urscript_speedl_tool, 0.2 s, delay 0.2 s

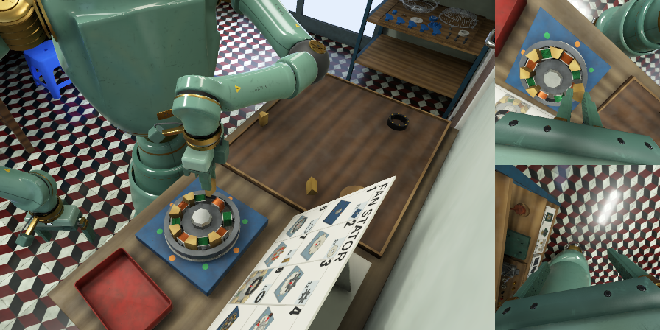R -467 804 442, 0 100 0, -100 0 1, 108. L -76 552 440, 0 100 0, 23 0 97, 18. Base. Camera 1491, 1 75 66, 100 -1 0

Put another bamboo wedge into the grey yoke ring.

speedl(in_tool([0.000, 0.000, 0.000, 0.00, 0.00, 0.00]), a=5) # right
rq_move(5) # right
speedl(in_tool([0.004, 0.002, 0.002, 0.00, 0.00, 0.00]), a=5) # left
rq_move(233) # left
set_base([0.000, 0.000, 0.00])
